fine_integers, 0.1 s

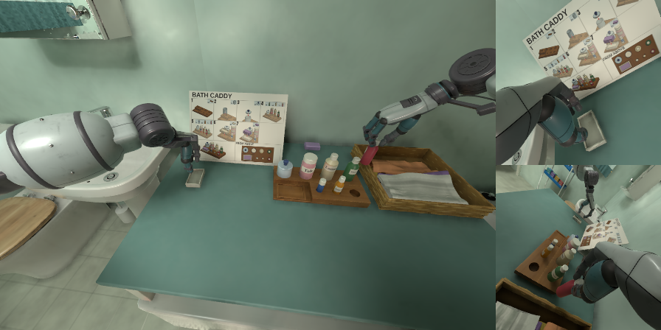R 701 -506 187, 16 -4 -99, 25 97 0, 9, tips 22 45 153, 30 76 154, 5 73 155. L 769 152 86, -1 0 -100, -99 14 1, 41, tips 22 -27 153, 30 -88 155, 5 -89 154. Base. Head -6 41. Camera 239 -9 527, 75 -7 -66, -10 -100 0
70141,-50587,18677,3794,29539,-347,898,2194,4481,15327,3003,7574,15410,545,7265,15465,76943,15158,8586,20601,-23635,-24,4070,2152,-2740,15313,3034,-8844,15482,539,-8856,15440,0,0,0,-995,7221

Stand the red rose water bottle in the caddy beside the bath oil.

66098,-49988,18588,3729,29631,-255,0,2287,5796,14939,2924,6659,15127,577,6667,15266,76945,15184,8585,20609,-23638,-34,4106,2170,-2690,15319,3031,-8809,15448,542,-8784,15438,3,2,-1,-1000,7219
